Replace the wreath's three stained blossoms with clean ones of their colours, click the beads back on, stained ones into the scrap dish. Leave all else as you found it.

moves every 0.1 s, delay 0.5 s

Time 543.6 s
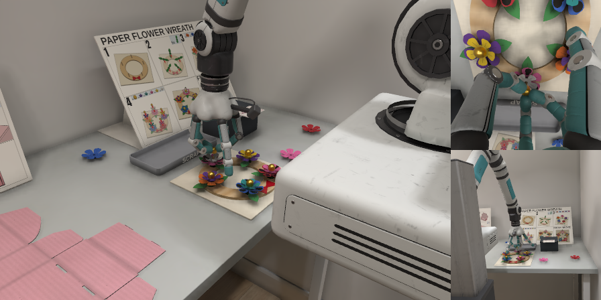C527 R494599442500600500400500495009t500488632i589471645m507510633r492511633l402468641e529451398

R491484487t500505496m497496497r503495496
R482484474500501500500m497497497r502496497
R473488462t500504497m498497498
R468495454500501500500t500503497m498498498r502497497l495498497
R468503451i502500499l494498496
R472515457499501501500t500503498i503499498r502497498
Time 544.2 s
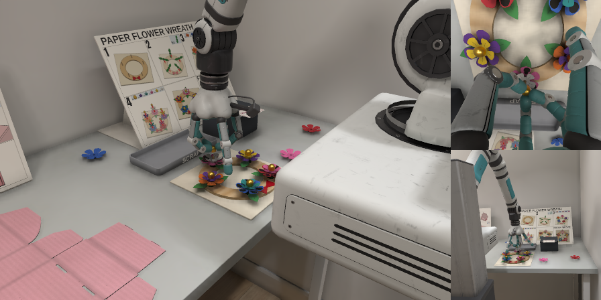C527 R493596441500600500400500495009t500488632i589471645m507510633r492511633l404469643e529449395

R477525466499501501500i505499497l495498496
R485529480i505498497m499499499l495498497
R494527490i504499498r501498498
R500521497i504499498l495498496
R501514499l498499498
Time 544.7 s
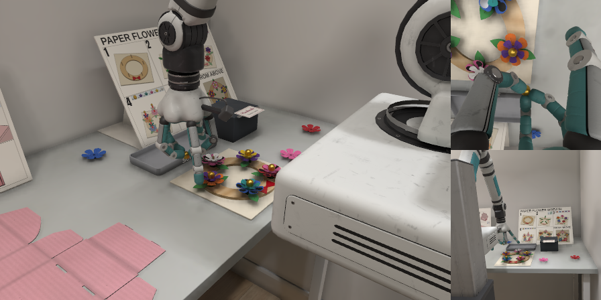C527 R478593420501600501400501497009t500488632i589471645m507510633r492511633l403469642e523446385

R501509500t500502498i502499498l501500500
R501506500i502499499l502501501
R501504500i502499499l503501502
Rl504502503
hold
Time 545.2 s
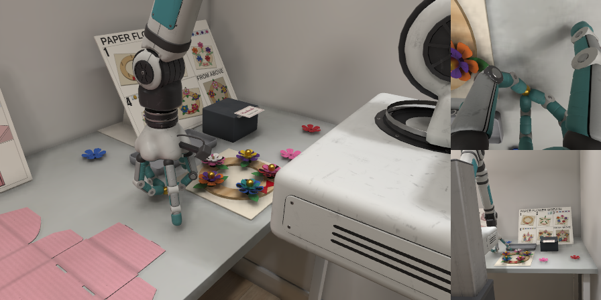C527 R471607410500600500400500498009t500488632i596469642m507510633r492511633l398467638e512454385

hold
R502501500t500501499r501499499l502501501
R502500500t500501500m500499500r500499500l499500500
Rt500499500m500501500r500501500l499500500
Rm501501500r499501500
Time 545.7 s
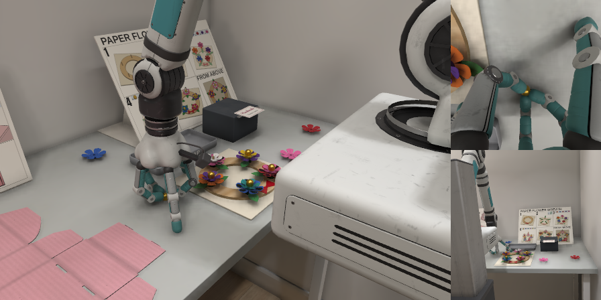C527 R471610410500600501400500498009t500488632i599468640m507510633r492511632l397466637e510456386

Rt500498500m501502500r499502500l503501502
Rl505501503
Rt500495500i501500499m503504500r497504500
Rt500494500i505498496m504505500r497504500l499500499
Ri506498495l495499496
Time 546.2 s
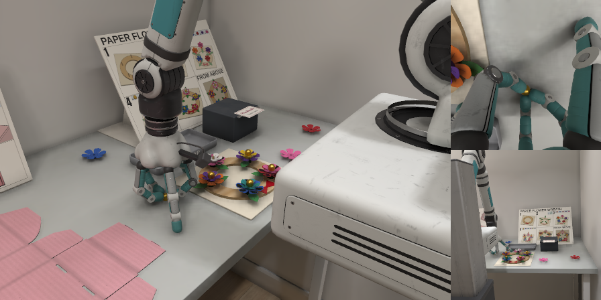C527 R471610410500600500400500498011t500487633i599468640m508511633r491511633l394465636e510456386

Ri512496490r499502500l494499495
Ri508497493l494498494
Ri507498495l495498495
R501497500i502499498l497499498
R501493500i501500499
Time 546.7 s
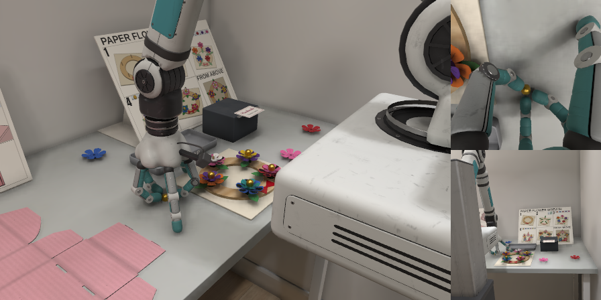C527 R471610410500600500400500498023t500481633i603466637m511516633r488515633l394465635e510456386

R502486501
R504478501i504499497
R511471504500501500500i504499496
R521466509
R534469514500501500500
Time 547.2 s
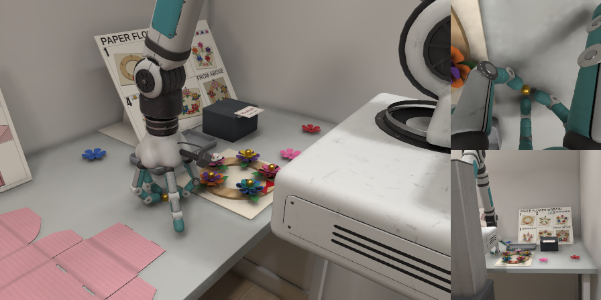C527 R471609410500600500400500498025t500480633i611464631m512517633r488516633l387463628e511456386

R548479518
R555489521500501499500
R556496521500502499500
R555500521
R555501521
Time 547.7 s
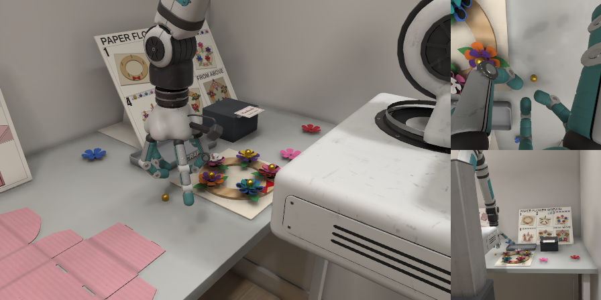C527 R477595413499600500400499499025t500480633i612464629m512517633r488516633l387463629e520447382

R552504519500501500500
R546507516
R535511512501501499500
R522514507
R511512503
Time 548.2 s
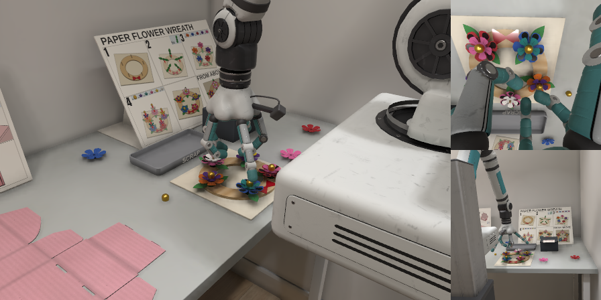C527 R507591424499600499400499501025t500480633i613464629m512517633r488516633l387463629e537440385

hold
hold
hold
R501500500
R501504500
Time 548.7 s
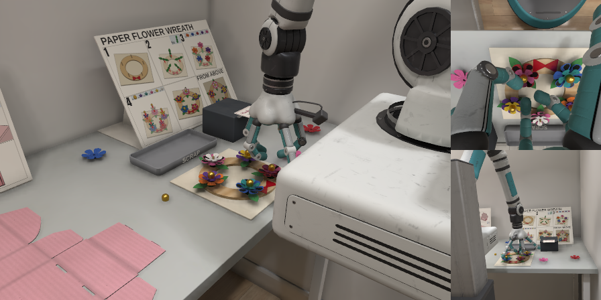C527 R526597431499600500400499502025t500480633i613464629m512517633r488516633l387463629e545441392

R501511501
R501514501
R501510500
R501505500
hold
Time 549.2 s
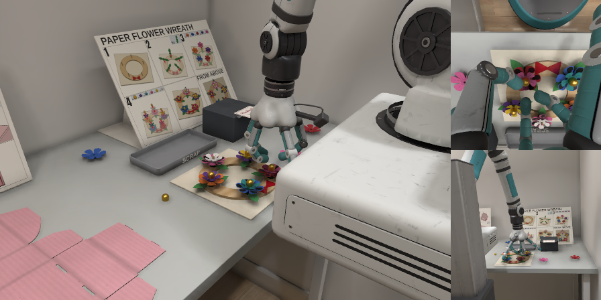C527 R526598431500600500400500502025t500480633i613464629m512517633r488516633l387463629e544442394

hold
hold
R501500499t500503500m498497500r502497500
R501500498t500505500m497496500r503496500
Rt500505500m497496500
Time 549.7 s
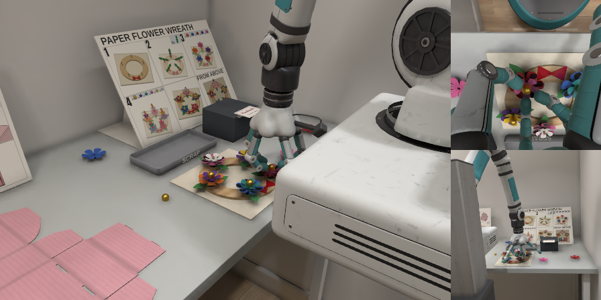C527 R526603431500600500400500502025t500480633i613464629m512517633r488516633l387463629e542445398

Rt500505500m497496500r503496500
R501500499t500505500m497495500r503496500
Rt500505500m497495500r503496500
Rt500501500m497495500r501500500
R501500499t500503497i498500502m498497497r502497497l501500501
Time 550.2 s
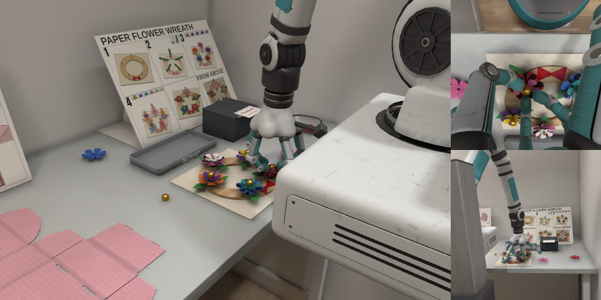C527 R526603431500600500400500502017t500484633i613464629m510514633r490513633l387463629e542445398

Rt500507494i496501504m496495493r504494494l504501503
R501500499t500510492i494502505m494493491r506492492l506502505
Rt500507495i494502505m496495495r504494495l506502505
Ri494502505l506502505
Ri494502505l506502505
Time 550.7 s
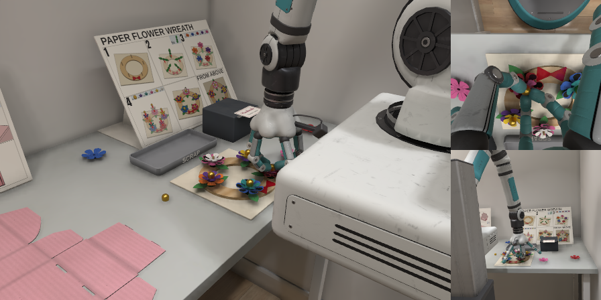C527 R526603431500600500400500502009t500488633i613464629m507510634r492511633l387463629e542445398

Ri494502504l506502505
Rt500507494i494502504r505494495l506502504
Ri494502504l506502504
Rt500508494i493502504m496494495r505493494l504501502
Ri493502504l504502502
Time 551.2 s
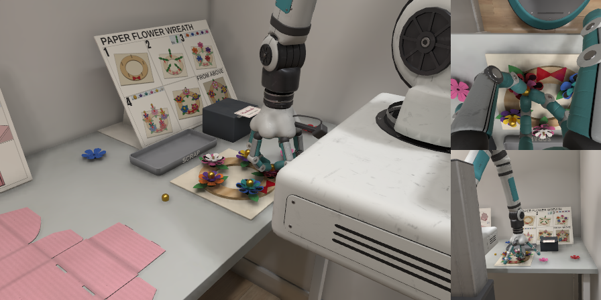C527 R526603431500600500400500502009t500488633i605466636m507510633r492511633l396466636e542445398

Ri494502503l504501502
Rt500509493i495502503m495493494r506492493l505502503
Rt500509492m495493493l505502502
Ri497501501
Rl503501501
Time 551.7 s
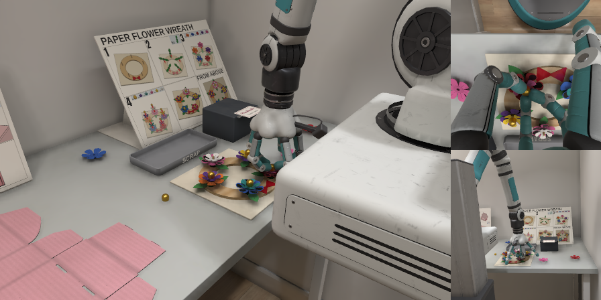C527 R526603431500600500400500502009t500488632i595469642m507510633r492511633l404469642e542445398

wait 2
R501496499
R501492499
R501489499
R501489499
R500493500
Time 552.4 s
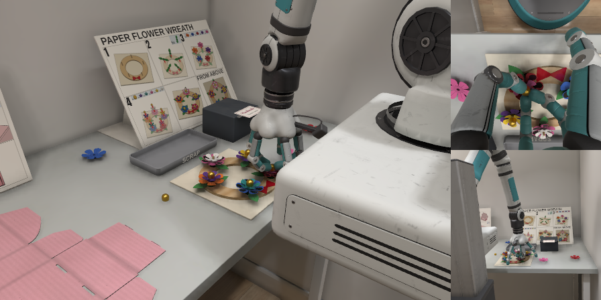C527 R526603431500600500400500502009t500488632i589471645m507510633r492511633l411471645e542445398

hold
hold
hold
R496489495500503500500t500508494m494495495r504492494
R489480487500508500500t500506495m495496496r503493495
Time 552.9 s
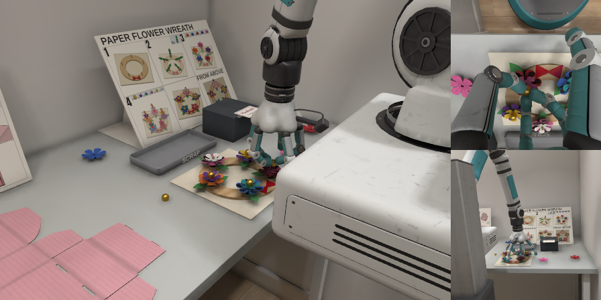C527 R527599430500600500400500502009t500488632i589471645m508510633r493511633l411471645e544443394

R478482475500516500500t500505496m496497497r502494496
R468488464500523500500t500504497m497498498r502495497
R463494460500527500500m497499498r502496497
R463499459499529501500t500503497i501500500r501496497
R463501460499530501500t500503498i503499499m498499499l498499499
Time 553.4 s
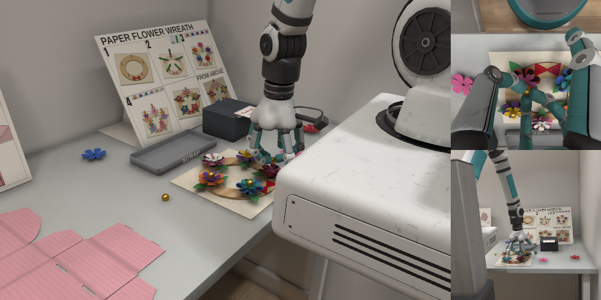C527 R525596429500600500400500506009t500488632i589471645m508510633r492511633l411471645e545440389

R463503460499530501500i504499498m499499499r502497497l496499498
R463510461499530501500i504498498l495498498
R465520464499528501500i505498498r502498498l495498498
R473528472499523501500t500502498i504499498l496499498
R485531485500515501500i503499498l497499498
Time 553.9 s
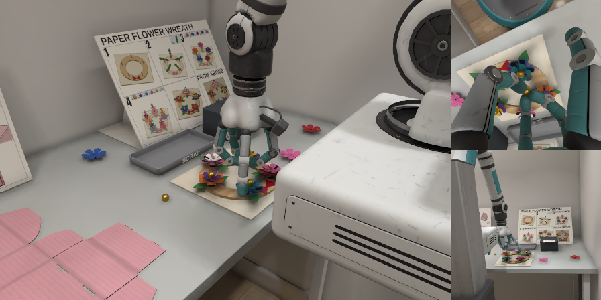C527 R506592409500600501414500551009t500488632i589471645m507510632r491510633l411471645e537438377

R495527494500508501500i502499498m500499499
R499519498i502499498l498499498
R501512499i502499499l498499499
R502508500
R501506500
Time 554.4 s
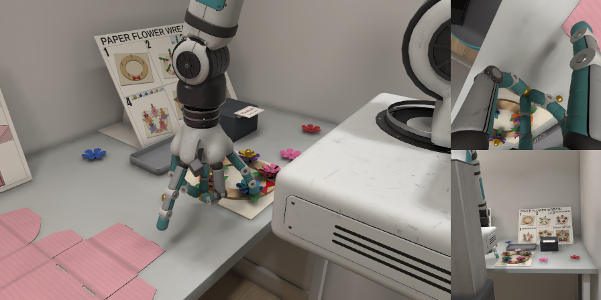C527 R489600392501600500446500584009t500488632i596469642m507511633r491510633l405469642e523443374

hold
hold
hold
R502502500t500501499i499501500r501499499l502501501
Rt500501500i500501500m499500500r500499500l501500500
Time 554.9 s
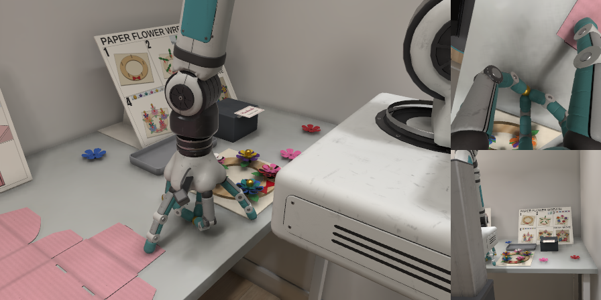C527 R488610390501600500452500588010t500488632i599467639m507511632r492510632l399467639e514449377

R502502501t500499500i501500500m500501500r500501500l500499500
Ri499500501m501501500r499501500l501500501
Rt500498500i499500501m501501500r499501500
Rm501501500r499501500l502501501
Rt500495500m503504500r497504500l502501502
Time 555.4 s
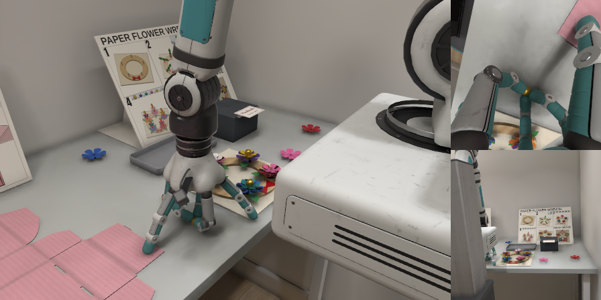C527 R488610390501600500452501588010t500488632i600467639m507511632r492510632l398467638e513450377

Rt500494500i503499497m504505500r497505500l497500498
Ri505498496r498504500l495499496
Ri506498495l492499494
R501500500500500500500i508498494
R501498500i507498494l496499496
